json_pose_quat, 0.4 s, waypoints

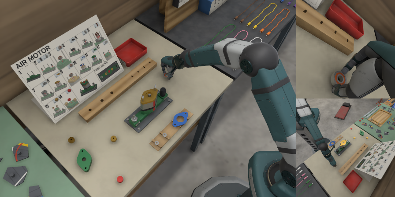R 395 -572 22, 1 -2 -100, 49 -87 2, 16, tips 15 24 124, 16 65 125, 7 44 71. Base. Camera 514 238 964, -2 -58 -82, -100 3 0
{"arm": {"position": [0.395, -0.572, 0.022], "rotation": [0.011, 0.968, 0.252, 0.003], "gripper": 0.016, "thumb": [0.015, 0.024, 0.124], "index": [0.016, 0.065, 0.125], "middle": [0.007, 0.044, 0.071]}, "base": [0.000, 0.000, 0.000]}

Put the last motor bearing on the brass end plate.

{"arm": {"position": [0.395, -0.571, 0.026], "rotation": [0.012, 0.968, 0.252, 0.003], "gripper": 0.001, "thumb": [0.015, 0.029, 0.123], "index": [0.016, 0.060, 0.124], "middle": [0.007, 0.044, 0.067]}}
